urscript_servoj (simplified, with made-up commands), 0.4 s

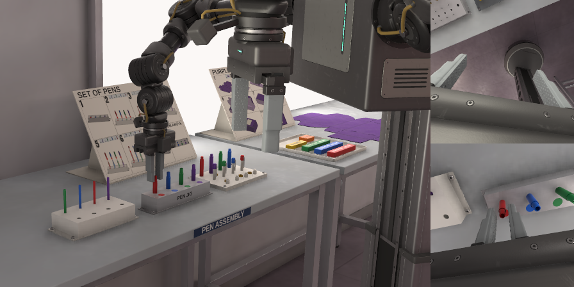R joints 75 62 -112 107 -58 -16 8, 394 -429 949, 0 0 -100, -83 -55 0, 20. L joints -31 134 26 119 -60 25 148, 435 413 1271, 0 0 -100, 0 -100 0, 110. Torso joints 936. Base. Camera 730 1197 1465, -29 -93 -25, -96 29 3
right: servoj([1.3162, 1.0786, -1.9534, 1.8649, -1.0133, -0.2796, 0.1437])
right: rq_move(208)
left: servoj([-0.5360, 2.3365, 0.4519, 2.0780, -1.0437, 0.4436, 2.5774])
left: rq_move(0)
set_torso([0.936])
set_base([0.000, 0.000, 0.0000])

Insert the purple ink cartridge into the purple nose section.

right: servoj([1.4460, 1.0213, -1.9258, 1.8234, -1.1360, -0.1723, 0.1866])
right: rq_move(176)
left: servoj([-0.5445, 2.3390, 0.4520, 2.0702, -1.0407, 0.4431, 2.5739])
set_torso([0.937])
set_base([0.000, 0.000, -0.0001])
